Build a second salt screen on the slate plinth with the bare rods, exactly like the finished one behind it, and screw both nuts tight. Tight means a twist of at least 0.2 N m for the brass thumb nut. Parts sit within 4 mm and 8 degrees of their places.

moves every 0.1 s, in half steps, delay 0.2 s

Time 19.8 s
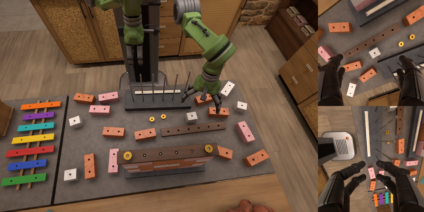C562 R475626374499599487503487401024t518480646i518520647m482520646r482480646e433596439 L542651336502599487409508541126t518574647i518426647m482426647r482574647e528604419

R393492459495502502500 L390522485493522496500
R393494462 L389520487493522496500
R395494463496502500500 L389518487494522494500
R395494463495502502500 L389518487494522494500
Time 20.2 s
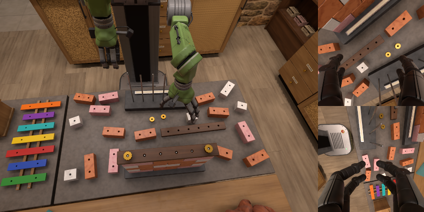C562 R453623366499599484502484401024t518480646i518520647m482520646r482480646e429597439 L519656332503598483417512554126t518574647i518426647m482426647r482574647e520606419

R395496467495502502500 L389520491496522495500
R394504473493500501500 L388522498496522495500
R391512479493500501500 L387522504496522495500
R392524486493502501500 L391522515494522494500
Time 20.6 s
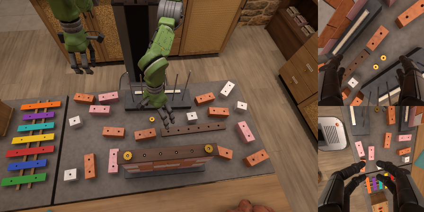C562 R430623358499598481501481402024t518480646i518520647m482520646r482480646e425600436 L495661329505598479428518567126t518574647i518426647m482426647r482574647e511606417

R395536494493502501500e479524505 L393520527494520494500
R398550505493502501500 L399518542496520495500
R403560517493502501500 L404516553497522494500
R413566528493502501500 L409518565497522494500
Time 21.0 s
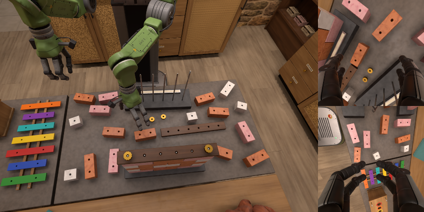C562 R407629355500597477500477403024t518480646i518520647m482520646r482480646e420606437 L472666333506596474440524576126t518574647i518426647m482426647r482574647e502607419

R421572538493502501500 L413518571497522494500
R431578545493502501500 L423516577498520495500
R440580550492502503500 L431514583498520495500
R445580552490502502500 L435512588497522492500
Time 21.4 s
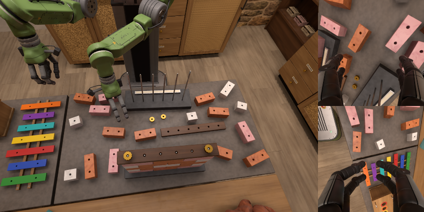C562 R389644361501596472499472404024t518480646i518520647m482520646r482480646e420615444 L452669347507595471454529584126t518574647i518426647m482426647r482574647e496609426

R447578553 L435512588497520492500
R453572550496500500500 L439516581499518493500
R461562540496500500500 L447524570499516493500
R479536523 L466530543500514496500
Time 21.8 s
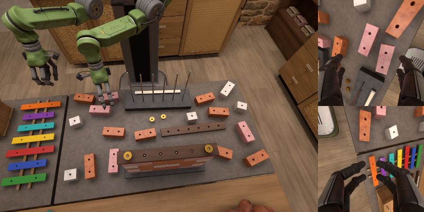C562 R377661372501595468498468405024t518480646i518520647m482520646r482480646e423620452 L438672365508594468469533589126t518574647i518426647m482426647r482574647e492610435

R495512509 L486530522501510498500
L498520508
hold
hold
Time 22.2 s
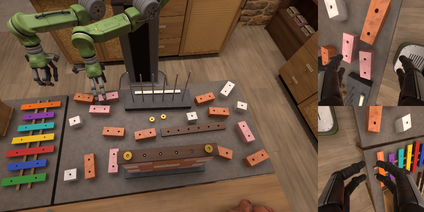C562 R373668376501594466498466406024t518480646i518520647m482520646r482480646e424622453 L432679373508594467478534591126t518574647i518426647m482426647r482574647e490612436

hold
L501498503
hold
R502498501 L503498504
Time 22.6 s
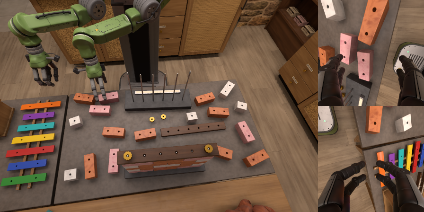C562 R373668376501594466498466406024t518480646i518520647m482520646r482480646e424622453 L432679373508594467478534592126t518574647i518426647m482426647r482574647e490612436

hold
hold
R504498502
hold
hold
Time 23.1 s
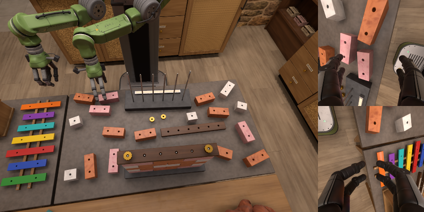C562 R373668376501594466498466406024t518480646i518520647m482520646r482480646e424622453 L432679373508594467478534592126t518574647i518426647m482426647r482574647e490612437

Lt500500499i500502500m500502500r500498500
Lt500487504r500485504
Lt500473507i500502500m500502500r500483505
Lt500473506i500503500m500503500r500483504
Lt500473504r500483503
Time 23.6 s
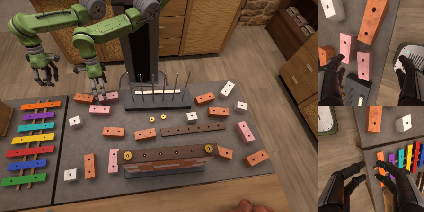C562 R373668376501594466498466406024t518480646i518520647m482520646r482480646e424622453 L432679373508594467478534592123t518567649i518428647m482428647r482566649e490612437

Lt500472501r500482502
Lt500473498r500482501
Lt500477496r500483500
Lt500483495r500483499
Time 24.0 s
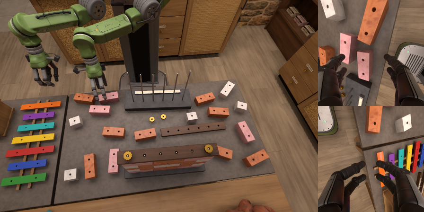C562 R373668376501594466498466406024t518480646i518520647m482520646r482480646e424622453 L432679373508594467478534592082t518529654i518431647m482431647r482545653e490612437

Lt500486494r500483498
Lt500488493r500483497
Lt500490492r500483496
Lr500486496
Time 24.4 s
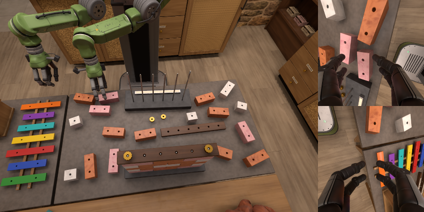C562 R373668376501594466498466406024t518480646i518520647m482520646r482480646e424622453 L432679373508594467478534592059t518505647i518431647m482431647r482524651e490612437

L504510502498500499500r500488495
L504522500r500491496
L504528500497500501500r500493496
L502526501r500495496
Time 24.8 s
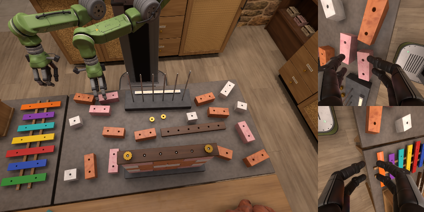C562 R373668376501594466498466406024t518480646i518520647m482520646r482480646e424622453 L432681373508594467479534591051t518497641i518431647m482431647r482507646e490612437

L504530502r500496497
L502530501r500496497
L503526504r500497497
L501516503
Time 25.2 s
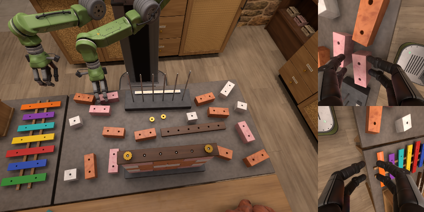C562 R373668376501594466498466406024t518480646i518520647m482520646r482480646e424622453 L432687373508594466478535591051t518497641i518431647m482431647r482500642e490613436

hold
hold
hold
Lt500484487i500506501m500506501r500492494
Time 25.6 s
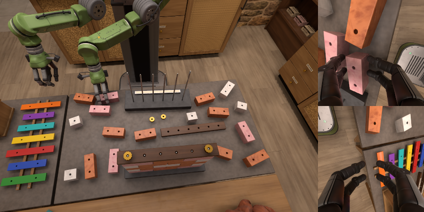C562 R373668376501594466498466406024t518480646i518520647m482520646r482480646e424622453 L432690373508594466478535591051t518497641i518431647m482431647r482497639e489614436

Li500515503m500515503r500491493
Lt500491492i500515503m500515503
Lt500493494i500515503m500515503r500495495
Lt500490492i500515503m500515503r500494494
Lt500490491m500514502
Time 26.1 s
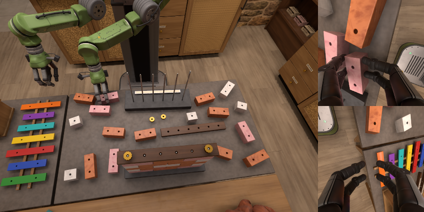C562 R373668376501594466498466406024t518480646i518520647m482520646r482480646e424622453 L432690373508594466478535591035t518487632i518436648m482438648r482491633e489614436

hold
hold
Lt500491492r500495496
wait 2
L501490503
L503478504
L502462501
L502452501500500500500
L502444501
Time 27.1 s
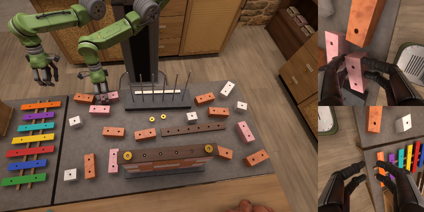C562 R373668376501594466498466406024t518480646i518520647m482520646r482480646e424622453 L432688373508594466478535591035t519486632i518436648m482438648r482491633e491613437

L504444502
L504464502
hold
hold
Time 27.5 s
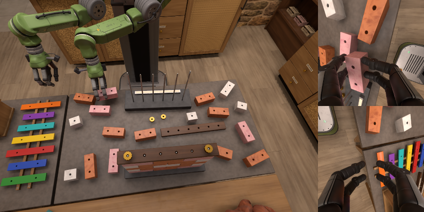C562 R373668376501594466498466406024t518480646i518520647m482520646r482480646e424622453 L433677373507594466478535591035t519486632i518436648m482438648r482491633e492612437

hold
L501496503 B499501500
B492505500
L503496504498500499500 B480512500
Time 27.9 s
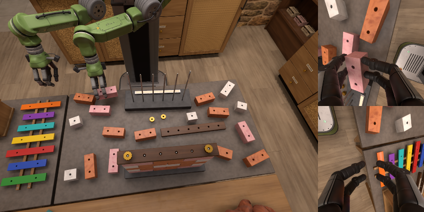C562 R373668376501594466498466406024t518480646i518520647m482520646r482480646e424622453 L433677373508594466478534591035t519486632i518436648m482438648r482491633e492612437

B467519499
B458524499
B456526499
L502494505 B462523499
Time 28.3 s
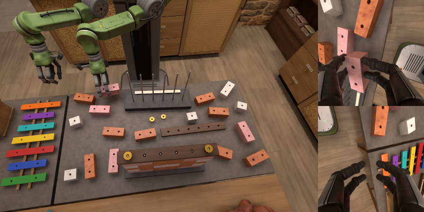C562 R378668385501594467498467406024t518480646i518520647m482520646r482480646e431622467 L437677383508594467479534591035t519486632i518436648m482438648r482491633e499612451

B473516499
B488507500
hold
hold
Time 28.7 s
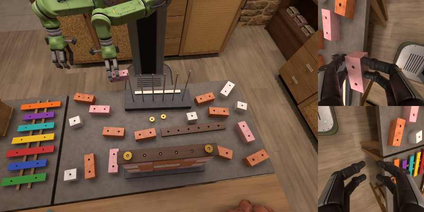C562 R387666404500594465498465406024t518480646i518520647m482520646r482480646e437622479 L446676401507593465479536591035t519486632i518436648m482438648r482491633e504612463

hold
hold
R507490513
hold
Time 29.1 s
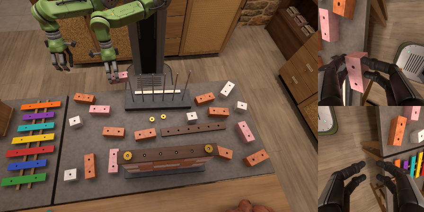C562 R385669399501594467497467406024t518480646i518520647m482520646r482480646e437622478 L444678397508594467479534591035t519486632i518436648m482438648r482491633e504612462

hold
hold
hold
L516466495498502499500
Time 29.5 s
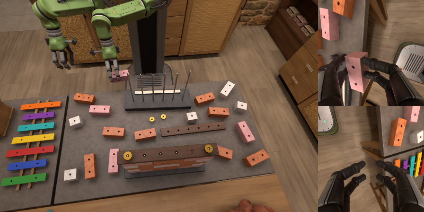C562 R386667402501594466498466406024t518480646i518520647m482520646r482480646e437622478 L445677399508594466479535591035t519486632i518436648m482438648r482491633e504612462

L536432492498504499500
L555418486498506499500
L567418479498506499500
L572420475499506497500
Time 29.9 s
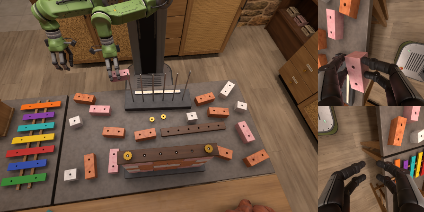C562 R385668401501594466497466406024t518480646i518520647m482520646r482480646e437622478 L449668396507594465481535592035t519486632i518436648m482438648r482491633e509611464

L575424474499506497500
L575428474499506497500
L577428475499506497500
L582428477499506497500
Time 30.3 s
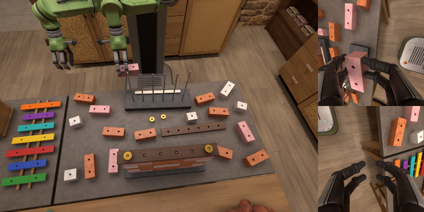C562 R386668401501594466497466406024t518480646i518520647m482520646r482480646e437622478 L465652391505593465485536592034t519486632i518436648m482438648r482491633e517609465

L588430478499506497500
L592436476500506496500
L593442474500506496500
L593448474501506498500
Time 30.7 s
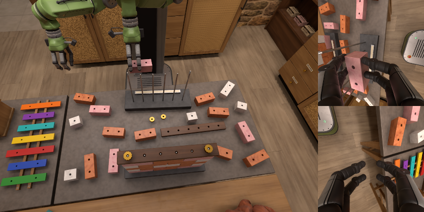C562 R385668401501594466497466406024t518480646i518520647m482520646r482480646e437622478 L482638385504593464490536593034t519486632i518436648m482439648r482491633e523606466

L591452473501506498500e520490488
L594458472500504496500e518492482
L594462470500504496500e515490481
L590470470499504497500e516490479
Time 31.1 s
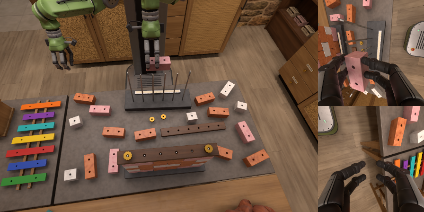C562 R386668401501594466497466406024t518480646i518520647m482520646r482480646e437622478 L501628379503594465495535594034t519486632i518436648m482439648r482491633e527603463

L580480472499506497500e516494479
L560492480499504497500e511500483
L540502487499502497500e507504490
L518504496e504504497
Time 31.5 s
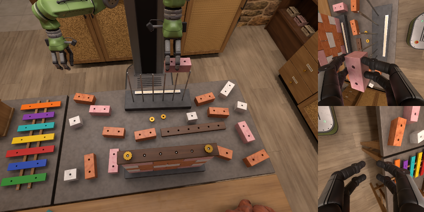C562 R386667401501594466498466406024t518480646i518520647m482520646r482480646e437622478 L519623372503594466499534594034t519486632i518436648m482439648r482491633e531602459

Le500502500
hold
hold
hold
